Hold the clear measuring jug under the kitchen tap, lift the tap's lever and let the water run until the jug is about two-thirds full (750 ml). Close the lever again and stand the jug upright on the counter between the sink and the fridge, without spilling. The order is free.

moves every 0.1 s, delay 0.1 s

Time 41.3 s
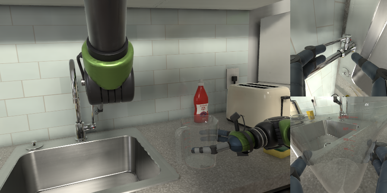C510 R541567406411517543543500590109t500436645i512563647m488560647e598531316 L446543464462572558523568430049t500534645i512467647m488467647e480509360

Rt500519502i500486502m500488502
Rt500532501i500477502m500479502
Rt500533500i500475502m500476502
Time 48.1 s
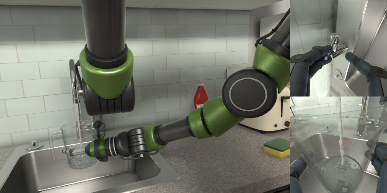C510 R439571424427518565566499575103t500440646i512561647m488560647e556519360 L445556460462572558523568431025t500522645i512480647m488479647e481513355

hold
Li500498500
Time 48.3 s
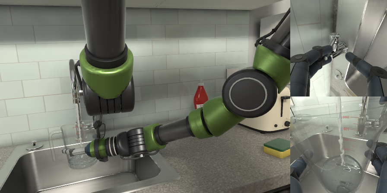C510 R439571424427518565566499575103t500440646i512561647m488560647e556519360 L445556460462572558523568431025t500522645i512480646m488479647e481513355

hold
hold
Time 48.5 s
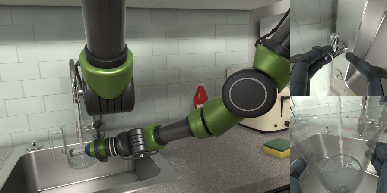C510 R439571424427518565566499575103t500440646i512561647m488560647e556519360 L445556460462572558523568431025t500522645i512480646m488479647e481513355

Li500498501
hold
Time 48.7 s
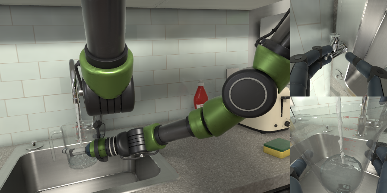C510 R439571424427518565566499575103t500440646i512561647m488560647e556519360 L445556460462572558523568431025t500522645i512480646m488479647e481513355

hold
hold
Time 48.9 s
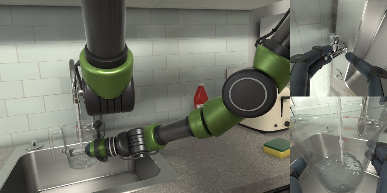C510 R439571424426518565566499575103t500440646i512561647m488560647e556519360 L445556460462572558523568431025t500522645i512480647m488479647e481513355

hold
Lm500508497
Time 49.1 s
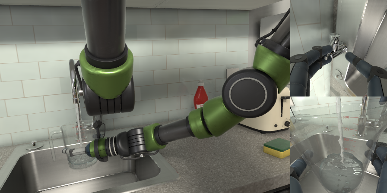C510 R439571424426518565566499575103t500440646i512561647m488560647e556519360 L445556460462572558523568431025t500522645i512480647m488479647e481513355

Li500497500
Li500497501
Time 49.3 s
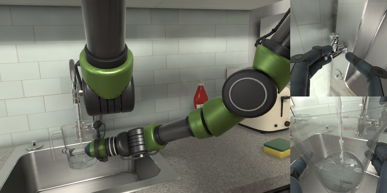C510 R439571424427518565566499575103t500440646i512561647m488560647e556519360 L445556460462572558523568431025t500522645i512480647m488479646e481513355

Lm500508498
hold
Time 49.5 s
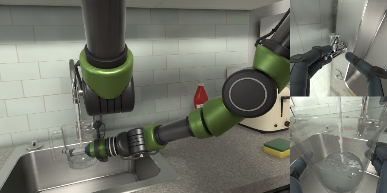C510 R439571424427518565566499575103t500440646i512561647m488560647e556519360 L445556460462572558523568431025t500522645i512479646m488480646e481513355

hold
Lm500508498
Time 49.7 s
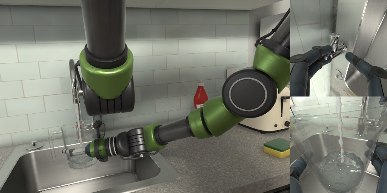C510 R439571424427518565566499575103t500440646i512561647m488560647e556519360 L445556460462572558523568431026t500522645i512479647m488479646e481513355

hold
Li500497501
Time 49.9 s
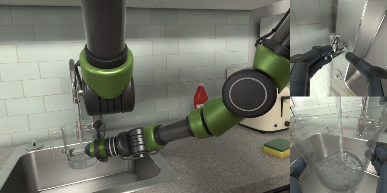C510 R439571424427518565566499575103t500440646i512561647m488560647e556519360 L445556460462572558523568431026t500522645i512479647m488479647e481513355

Lm500507498
hold
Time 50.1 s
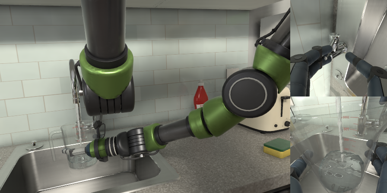C510 R439571424427518565566499575103t500440646i512561647m488560647e556519360 L445556460462572558523568431026t500522645i512479647m488479647e481513355

hold
hold
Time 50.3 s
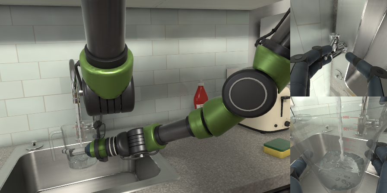C510 R439571424427518565566499575103t500440646i512561647m488560647e556519360 L445556459462572558523568431026t500522645i512479647m488479647e481513355

hold
hold
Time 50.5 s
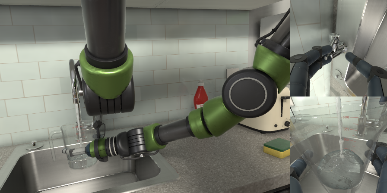C510 R439571424427518565566499575103t500440646i512561647m488560647e556519360 L445556459462572558523568431026t500522645i512479647m488479647e481513355

hold
hold
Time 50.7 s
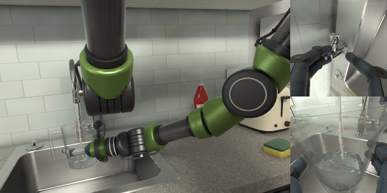C510 R439571424427518565566499575103t500440646i512561647m488560647e556519360 L445556459462572558523568431026t500522645i512479647m488479647e481513355

hold
Li500496500
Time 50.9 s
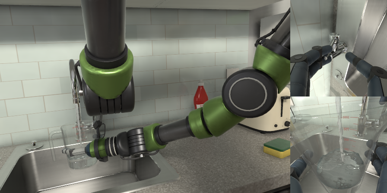C510 R439571424427518565566499575103t500440646i512561647m488560647e556519360 L445556459462572558523568431026t500522645i512479647m488479647e481513355

hold
hold
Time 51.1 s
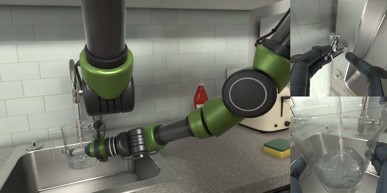C510 R439571424427518565566499575103t500440646i512561647m488560647e556519360 L445556459462572558523568431026t500522645i512479646m488479647e481513355

hold
hold
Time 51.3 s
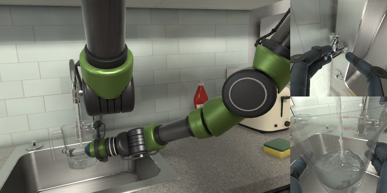C510 R439571424427518565566499575103t500440646i512561647m488560647e556519360 L445556459462572558523568431026t500522645i512479646m488479647e481513355

Li500496501
hold
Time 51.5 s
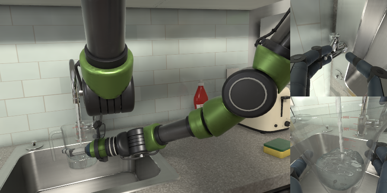C510 R439571424427518565566499575103t500440646i512561647m488560647e556519360 L445556459462572558523568431026t500522645i512479646m488479647e481513355

Li500497502
hold
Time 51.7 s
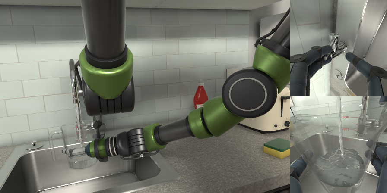C510 R439571424427518565566499575103t500440646i512561647m488560647e556519360 L445556459462572558523568431026t500522645i512479646m488479647e481513355

hold
Li500496501
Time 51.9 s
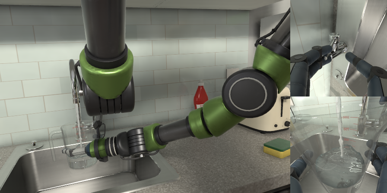C510 R439571424427518565566499575103t500440646i512561647m488560647e556519360 L445556459462572558523568431026t500522645i512479647m488479647e481513355

Lm500506498
hold
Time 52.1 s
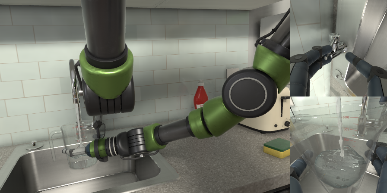C510 R439571424427518565566499575103t500440646i512561647m488560647e556519360 L445556459462572558523568431026t500522645i512479647m488479647e481513355

hold
hold
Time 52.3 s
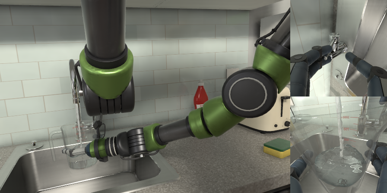C510 R439571424427518565566499575103t500440646i512561647m488560647e556519360 L445556459462572558523568431026t500522645i512479647m488479647e481513355

hold
hold
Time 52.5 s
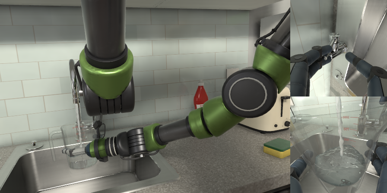C510 R439571424427518565566499575103t500440646i512561647m488560647e556519360 L445556459462572558523568431026t500522645i512479647m488479647e481513355

hold
hold
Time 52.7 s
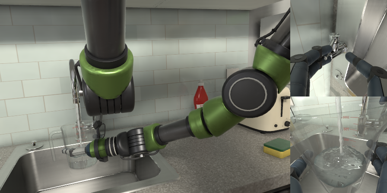C510 R439571424427518565566499575103t500440646i512561647m488560647e556519360 L445556459462572558523568431026t500522645i512479647m488479647e481513355

hold
hold
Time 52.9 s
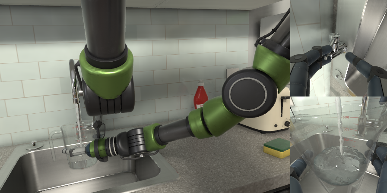C510 R439571424427518565566499575103t500440646i512561647m488560647e556519360 L445556459462572558523568431026t500522645i512479647m488479647e481513355

hold
Rt500534500i500476501m500473501
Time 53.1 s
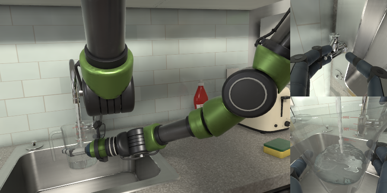C510 R439571424427518565566499575103t500440646i512561647m488560647e556519360 L445556459462572558523568431026t500522645i512479647m488479647e481513355

hold
hold
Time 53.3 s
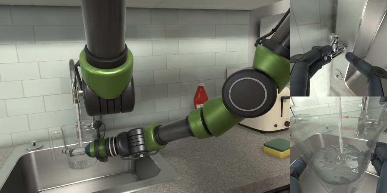C510 R439571424427518565566499575103t500440646i512561646m488560647e556519360 L445556459462572558523568431026t500522645i512479647m488479647e481513355

hold
hold
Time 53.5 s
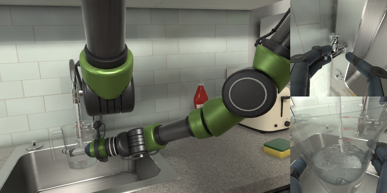C510 R439571424427518565566499575103t500440646i512561646m488560647e556519360 L445556459462572558523568431026t500522645i512479647m488479647e481513355

Li500496500
hold
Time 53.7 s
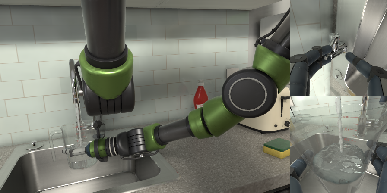C510 R439571424427518565566499575103t500440646i512561646m488560647e556519360 L445556459462572558523568431026t500522645i512479647m488479647e481513355

hold
Lm500507498
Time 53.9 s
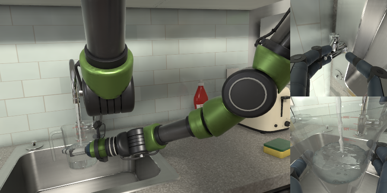C510 R439571424427518565566499575103t500440646i512561646m488560647e556519360 L445556459462572558523568431026t500522645i512479646m488479647e481513355

Li500497501
hold
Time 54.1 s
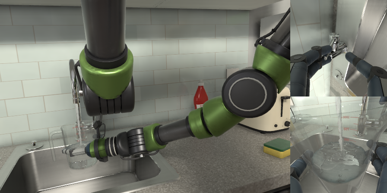C510 R439571424427518565566499575103t500440646i512561646m488560647e556519360 L445556459462572558523568431026t500522645i512479646m488479647e481513355

hold
hold
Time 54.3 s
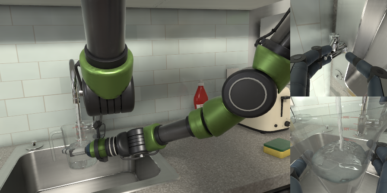C510 R439571424427518565566499575103t500440646i512561646m488560647e556519360 L445556459462572558523568431026t500522645i512479646m488479647e481513355

hold
hold
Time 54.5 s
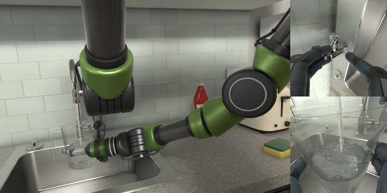C510 R439571424427518565566499575103t500440646i512561646m488560647e556519360 L445556459462572558523568431026t500522645i512479646m488479647e481513355

Li500497502
hold
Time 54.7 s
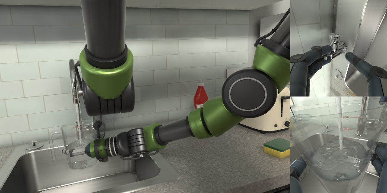C510 R439571424427518565566499575103t500440646i512561646m488560647e556519360 L445556459462572558523568431026t500522645i512479646m488479647e481513355

hold
hold
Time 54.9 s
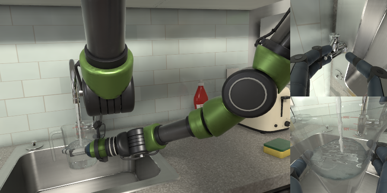C510 R439571424427518565566499575103t500440646i512561646m488560647e556519360 L445556459462572558523568431026t500522645i512479647m488479647e481513355

hold
hold
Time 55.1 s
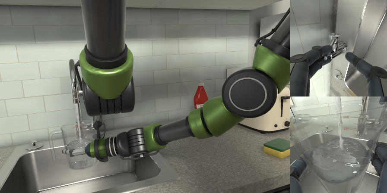C510 R439571424427518565566499575103t500440646i512561646m488560647e556519360 L445556459462572558523568431026t500522645i512479647m488479647e481513355

hold
Li500496500
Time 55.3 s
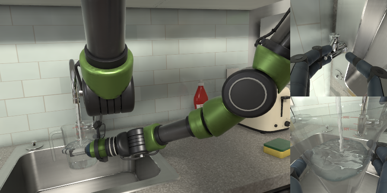C510 R439571424427518565566499575103t500440646i512561646m488560647e556519360 L445556459462572558523568431026t500522645i512479647m488479647e481513355

hold
hold
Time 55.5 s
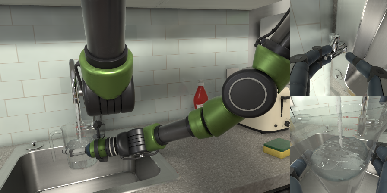C510 R439571424427518565566499575103t500440646i512561646m488560647e556519360 L445556459462572558523568431026t500522645i512479647m488479647e481513355

hold
hold
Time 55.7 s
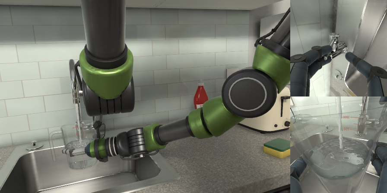C510 R439571424427518565566499575103t500440646i512561646m488560647e556519360 L445556459462572558523568431026t500522645i512479646m488479647e481513355

hold
Li500497501
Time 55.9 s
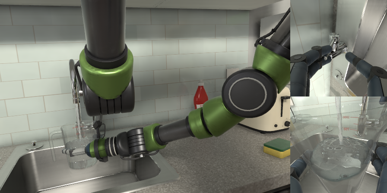C510 R439571424427518565566499575103t500440646i512561646m488560647e556519360 L445556459462572558523568431026t500522645i512479646m488479647e481513355

hold
hold
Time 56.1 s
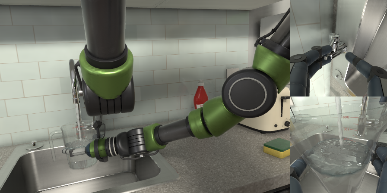C510 R439571424427518565566499575103t500440646i512561646m488560647e556519360 L445556459462572558523568431026t500522645i512479646m488479647e481513355

hold
hold
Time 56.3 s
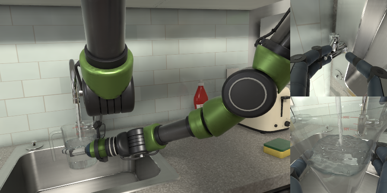C510 R439571424427518565566499575103t500440646i512561646m488560647e556519360 L445556459462572558523568431026t500522645i512479646m488479647e481513355

hold
hold
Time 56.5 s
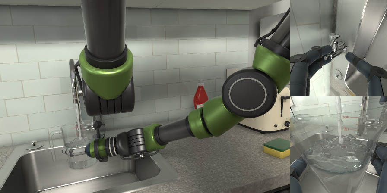C510 R439571424427518565566499575103t500440646i512561646m488560647e556519360 L445556459462572558523568431026t500522645i512479646m488479647e481513355

hold
hold
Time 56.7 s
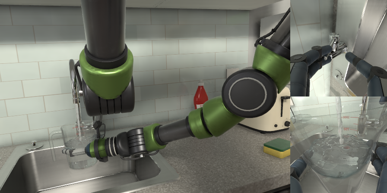C510 R439571424427518565566499575103t500440646i512561646m488560647e556519360 L445556459462572558523568431026t500522645i512479646m488479647e481513355

hold
hold
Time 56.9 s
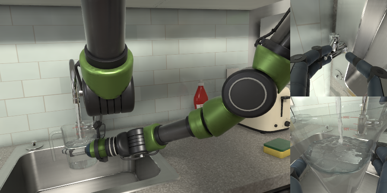C510 R439571424427518565566499575103t500440646i512561646m488560647e556519360 L445556459462572558523568431026t500522645i512479646m488479647e481513355

hold
hold
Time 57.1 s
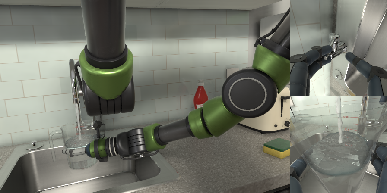C510 R439571424427518565566499575103t500440646i512561646m488560647e556519360 L445556459462572558523568431026t500522645i512479646m488479647e481513355

hold
Li500497502
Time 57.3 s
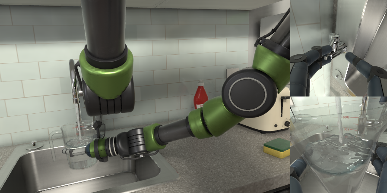C510 R439571424427518565566499575103t500440646i512561646m488560647e556519360 L445556459462572558523568431026t500522645i512479646m488479646e481513355

hold
hold
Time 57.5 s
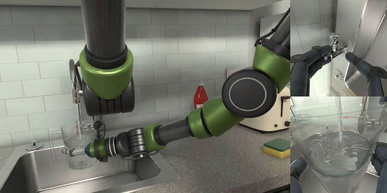C510 R439571424427518565566499575103t500440646i512561646m488560647e556519360 L445556459462572558523568431026t500522645i512479647m488479646e481513355

hold
L503499502
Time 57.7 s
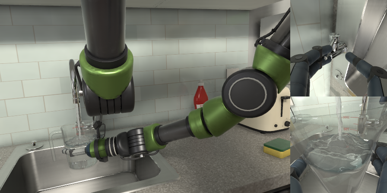C510 R439571424427518565566499575103t500440646i512561646m488560647e556519360 L445556459462572558523568431026t500522645i512479647m488479647e481513355

L499490514
L495481528i500496500
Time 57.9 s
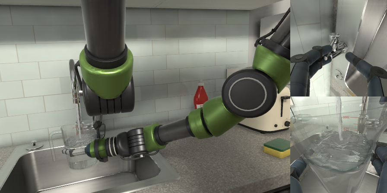C510 R439571424427518565566499575103t500440646i512561646m488560647e556519360 L445556460462572558523568431025t500522645i512480647m488480646e481513355

L492479536m500504499
L493484535i500499499m500499500
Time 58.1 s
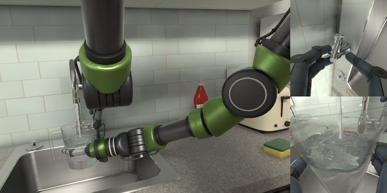C510 R439571424427518565566499575103t500440646i512561646m488560647e556519360 L443553464462572558523568431024t500522645i512477648m488485645e480510358

L492492529i500502499m500495501
L492494527m500494502
